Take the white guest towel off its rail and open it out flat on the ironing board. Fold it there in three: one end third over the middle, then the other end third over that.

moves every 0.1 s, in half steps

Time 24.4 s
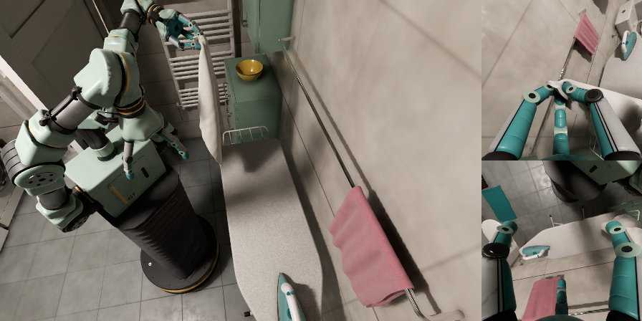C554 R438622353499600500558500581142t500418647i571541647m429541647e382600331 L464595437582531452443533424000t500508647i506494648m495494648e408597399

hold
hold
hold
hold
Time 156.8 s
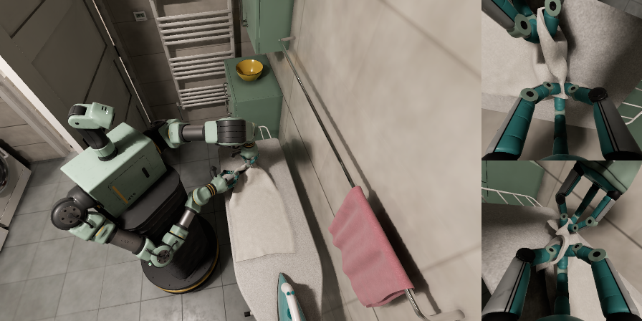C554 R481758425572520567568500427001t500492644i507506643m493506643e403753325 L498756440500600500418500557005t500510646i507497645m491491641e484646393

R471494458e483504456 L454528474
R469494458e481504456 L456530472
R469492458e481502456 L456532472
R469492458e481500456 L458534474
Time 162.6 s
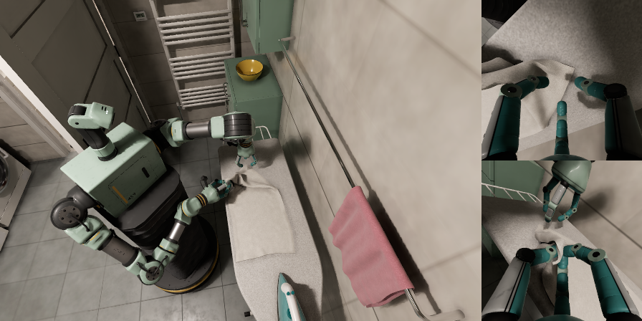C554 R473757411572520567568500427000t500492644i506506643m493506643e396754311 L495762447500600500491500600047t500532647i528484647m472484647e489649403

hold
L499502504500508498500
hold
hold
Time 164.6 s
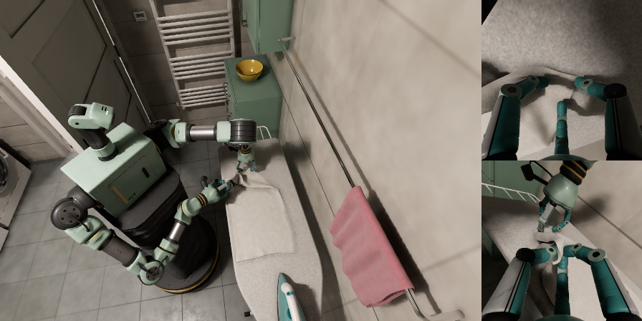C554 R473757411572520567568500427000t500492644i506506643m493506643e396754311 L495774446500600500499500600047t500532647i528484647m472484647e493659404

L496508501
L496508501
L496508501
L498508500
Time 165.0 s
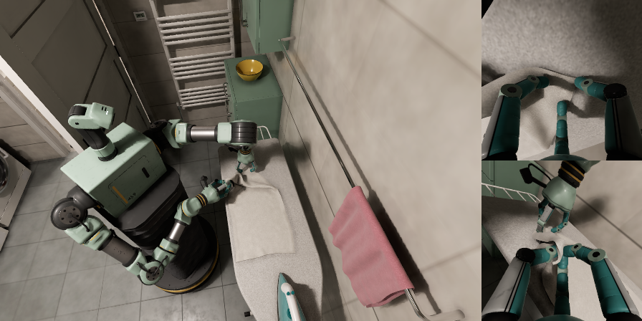C554 R472757411572520567568500427000t500492644i506506643m493506643e396754311 L495775446500600500499500600047t500532647i528484647m472484647e493660404

L498508500e502520490
L498506500e501524484
L496496499e500502498
L498496500i499499500m500499500
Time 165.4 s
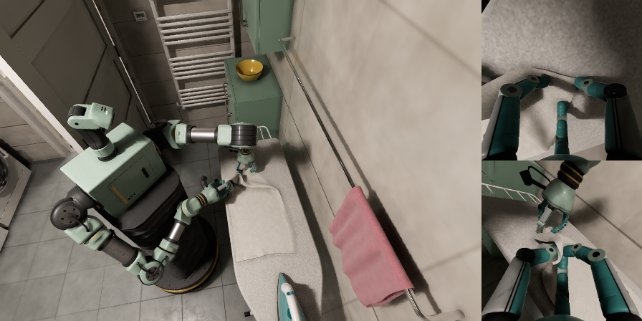C554 R472757411572520567568500427000t500492644i506506643m493506643e396754311 L494776446500600500499500600047t500532647i528485646m472485646e493662403

hold
Lm501499500
hold
L496498499
hold
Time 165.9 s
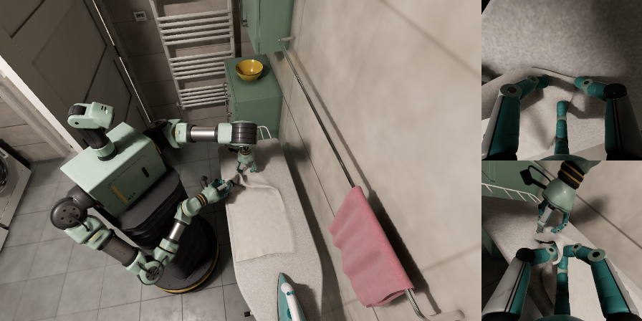C554 R472757411572520567568500427000t500492644i506506643m493506643e396754311 L495776446500600500499500600047t500532647i527484646m473484646e494661404

Lm500500501
L496500499
hold
L496502499
hold
Li500500501m500499500
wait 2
Lt500495500i495503500m504502500
hold
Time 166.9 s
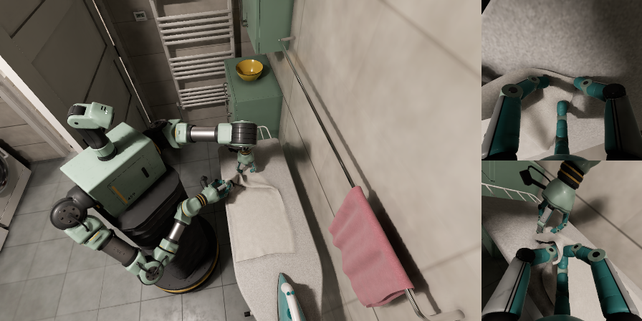C554 R472757411572520567568500427000t500492644i506506643m493506643e396754311 L495776446500600500499500600044t500529647i527485647m473485647e494661404

Lt500495500m505502500
L498502502t500495500i494503500m505502500
Lt500495500m505502500
Lt500495500i498501500m505503500
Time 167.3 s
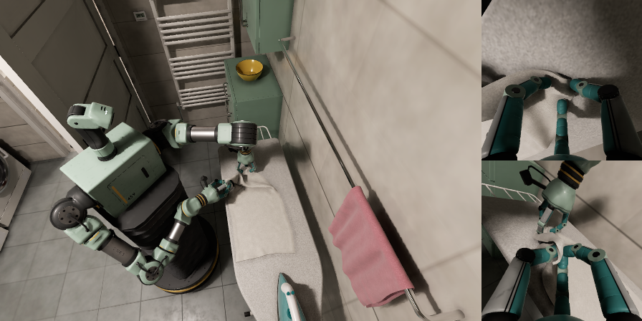C554 R472757411572520567568500427000t500492644i506506643m493506643e396754311 L494776446500600499499501600036t500523647i524486648m476487647e494661404

Lt500495500i499500499m506503499
Lt500495500m506503499
L498502502t500495500m506503499
Lt500495500m503501500
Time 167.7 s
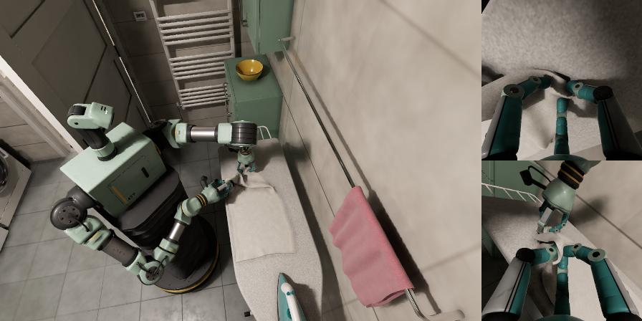C554 R472757411572520567568500427000t500492644i506506643m493506643e396754311 L495776446500600499499501600030t500517647i525486647m480488647e494661404

Lt500495500i499500500m500501500
Lt500495500
Lt500495500
Lt500495500
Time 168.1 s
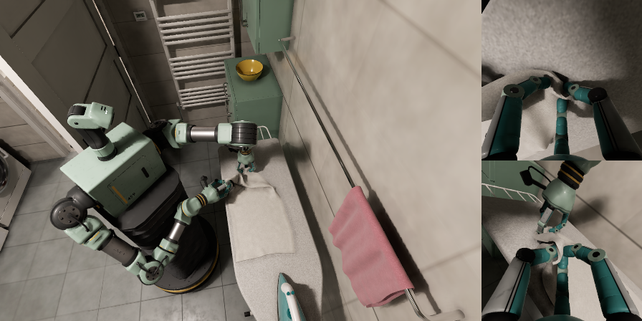C554 R472757411572520567568500427000t500492644i506506643m493506643e396754311 L495776446500600499499501600026t500510647i525486647m479488647e494661404

Lt500495500
Lt500495500
Lt500495500
Lt500494500
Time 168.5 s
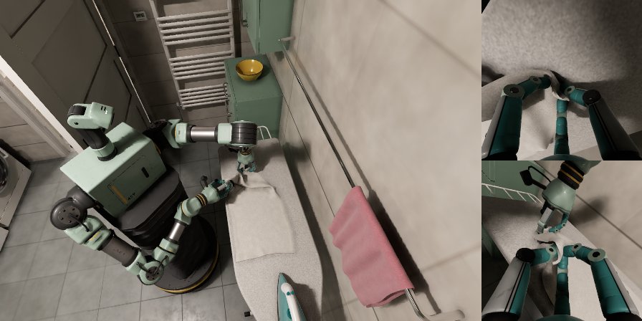C554 R472757411572520567568500427000t500492644i506506643m493506643e396754311 L495776446500600500499500600022t500504647i525486647m479488647e494661404

Lt500499499i498501499m502501499
Lt500496497i493504498m507504498
Lt500493496i488506496m511507496
Lm511507496
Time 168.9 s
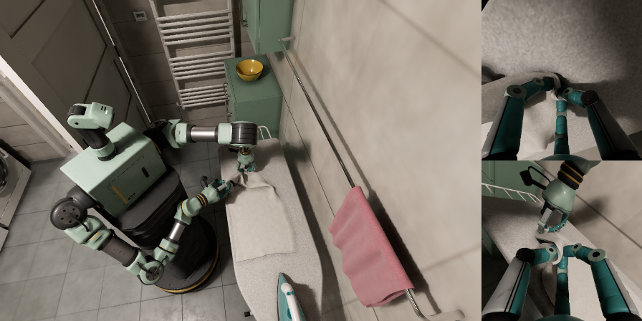C554 R473757411572520567568500427000t500492644i506506643m493506643e396754311 L495776446500600500499500600011t500500645i518489645m484490646e494661404

L496500501
Lt500495497i495504498
Lt500494496i493505497m509506495
Lt500487491i484510491m518512489
Lt500479485i475515483m528517480
Lt500479484i474516482m528518479
L496500501
hold
hold
hold
L496500499
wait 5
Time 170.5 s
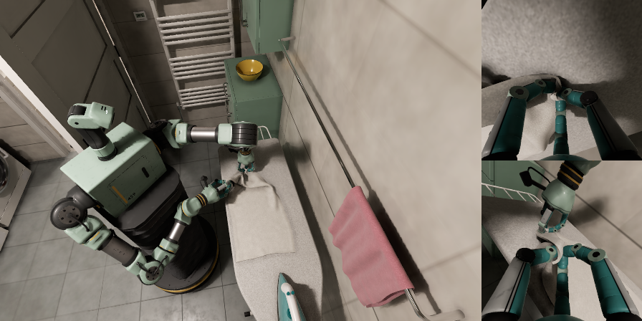C554 R472757411572520567568500427000t500492644i506506643m493506643e396754311 L495777446500600500499500600009t500499644i515490644m486490645e494662404

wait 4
R497492504501500504500 L498488500500504500500
R498488510502502511500 L502474500500506500500
R497482518503502519500 L508454499502512500500
R496478524502502525500 L516440499502516500500
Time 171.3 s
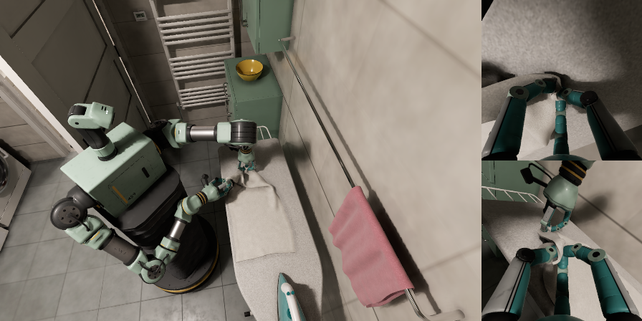C554 R473755413571524566567505426000t500492644i506506643m493506643e398753312 L496773446500600500503500600009t500499644i515490644m486490645e493659404

R497474528503502529500 L525432496502522500500
R497472530503504531500e541478530 L533430498500526500500
R497472530504504533500e543478534 L541434499500528500500
R497472530502504533500 L547440500500530500500
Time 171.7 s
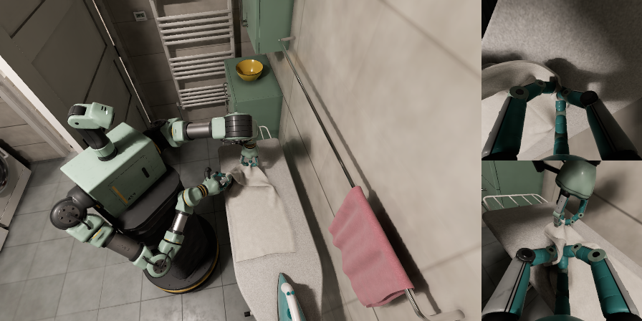C554 R472752418567534566564518425000t500492644i506505643m494506643e404750317 L501762446500600500517500599009t500498644i515489644m486490645e489650402

R496472532502502533500 L549446500500530500500
R496472532502502533500 L549452500500530500500
R496472532504502533500 L546456502500528500500e493480505
R497472530504504533500 L544458502500528500500
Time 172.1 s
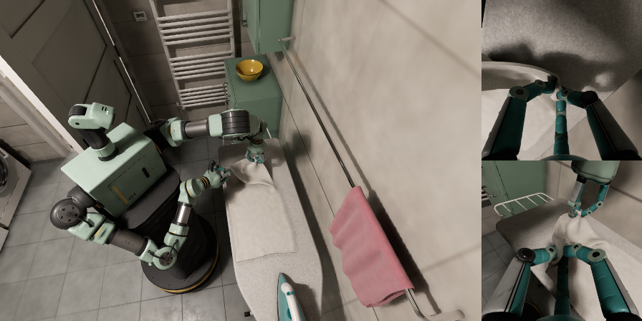C554 R472748423560545566558531425000t500492644i506505642m494506643e411745322 L510755446500600500533500594009t500498644i515489644m486490645e487645402

R497472530504504533500 L544460502500528500500
R497472530502504533500 L544462502500530500500
R497474530502504533500 L544466502500528500500
R497474528503502531500 L542470501500528498500
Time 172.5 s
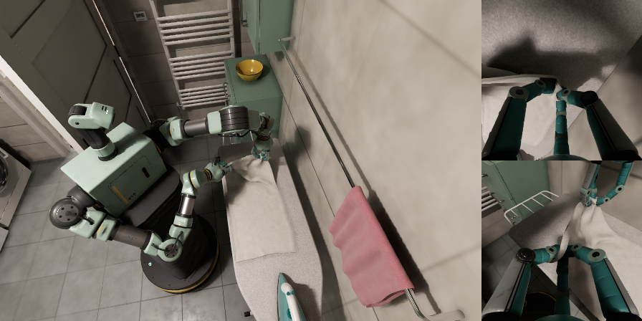C554 R472745428553555565550542424000t500492644i506505642m494506643e417739328 L517749447499600500547500588009t500498644i515489644m486491645e486643404

R496478524503502527500e535456520 L534476502500524498500
R497480520502502521500e533456510 L526482503500518498500
L516488501500512500500
R495492505501500506500
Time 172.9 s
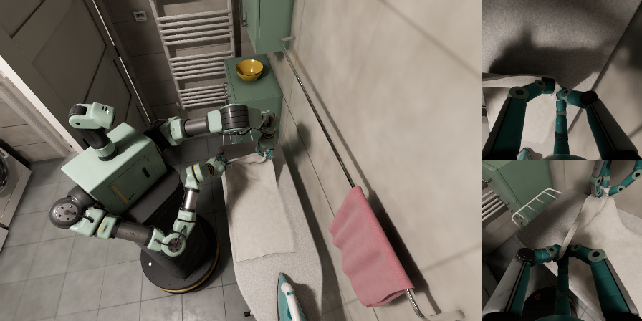C554 R472742431547559565544549424000t500492644i506505642m494506643e422733331 L522747447500600500556500583009t500498644i515489644m486491645e486642405

hold
hold
hold
R497498485504500503500 L499500484512500500500
R499500473507502507500 L500502465522502500500
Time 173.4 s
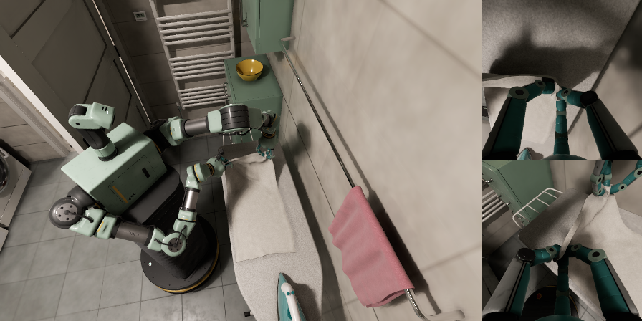C554 R472742431546560566543550425000t500492644i506505642m494506643e422732331 L522747447499600501556499583009t500498644i515488644m486491645e486643404

R501500460510502512500 L501504447532502502500
R502500452510502512500 L501504439536504502500
R502500452510502512500 L501504439538504503500
R502502454510502512500 L500504441538504503500
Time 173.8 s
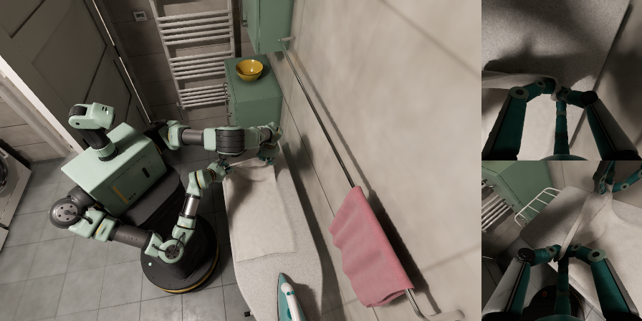C554 R473743424543559568539556427000t500492644i506505642m494506643e421733324 L523748438498598520558485580009t500498644i515489644m486491644e482651385

R501502458510502512500 L500504445538504503500
R501502458512502512500 L500506445538502503500
R502510452512502514500 L500512445538502501500
R505518446512502514500 L502518443541502499500
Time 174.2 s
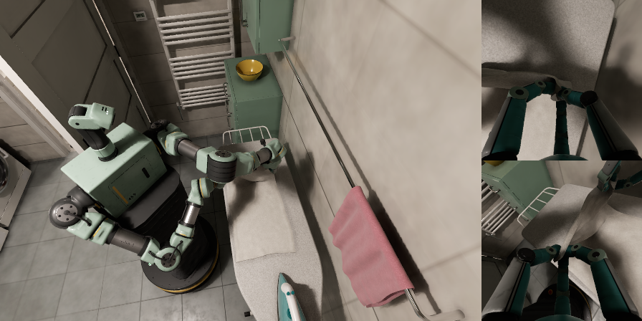C554 R473744417540558571534563430000t500492644i506505642m494506643e418735318 L523749430497592540560469574008t500499644i514489644m486491644e474664368

R508526441511502516500 L504524442543504497500
R508530441511502516500 L504526442543504497500
R508530441511502516500 L504526442543504495500
R508530441510504514500 L502526443543504495500e456598464
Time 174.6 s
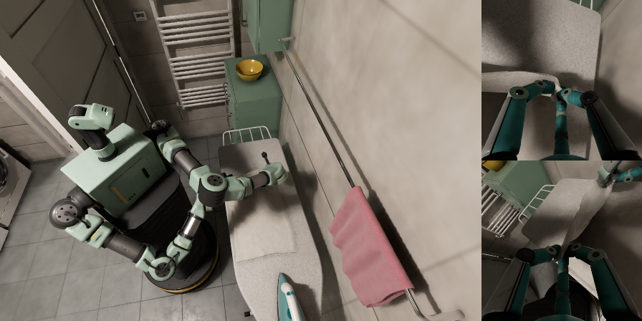C554 R475749408535557575527570434000t500492644i506505642m494506643e414737311 L524753422499580561560452564008t500499644i514489644m486491644e465681357

R508532443510504514500 L502528445541504495500e469572478
R507536446508502514500 L501528449538504494500m527516481e485546491
R507538450508502514500 L502528452534504494500e494536499
R506540452508500514500 L504530452534504494500e497542504
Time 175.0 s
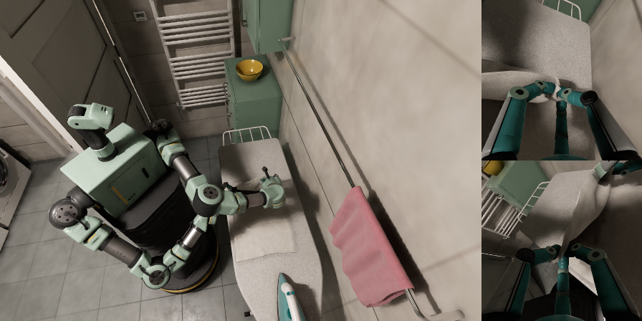C554 R477754399532555577520575437000t500492644i506505642m495506643e410738306 L525757414502564577560438550008t500499644i514489644m486491644e460690354

R506540452508502514500 L504530452532504493500e497556506
R507542450508502514500 L504530454532504493500e500570510
R507542450506502511500 L502528454528504493500e500570514
R507546450505500509500 L502528454523504494500
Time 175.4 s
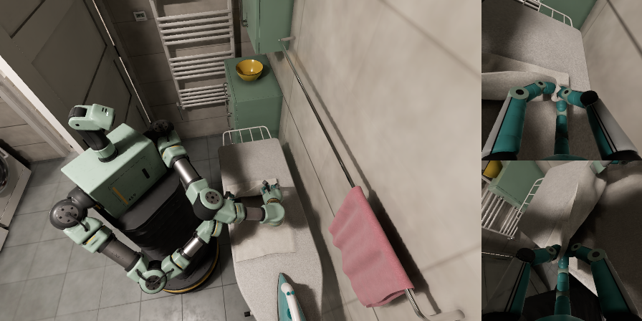C554 R478761391529554579514579440000t500492644i506505642m495506643e406741302 L527762406506550586559428537008t500499644i514489644m486491644e460700354

R507550450503500507500 L500530453519504495500
R506548452503500507500 L502530456515502497500
R504536466 L499522469511502498500
hold
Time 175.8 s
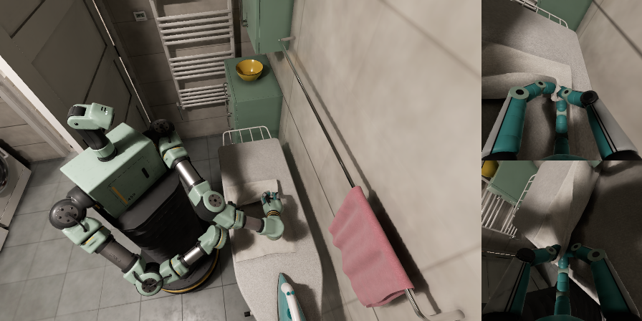C554 R479769383526554580511581442000t500492644i506505642m495506643e403743301 L527767399508541591558424529008t500499644i514489644m486492644e461709358

hold
hold
L496496501
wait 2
R498496500
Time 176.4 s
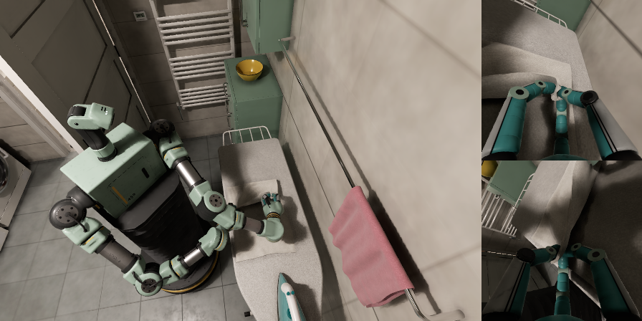C554 R480770383526554580510581442000t500492644i506505642m495506643e403743301 L527767398509540591558423528008t500499644i514489644m486491644e461709358

hold
R498496500 L497496504
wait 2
R501498496 L499496494
R501498492 L500496486
R500500488 L502496480
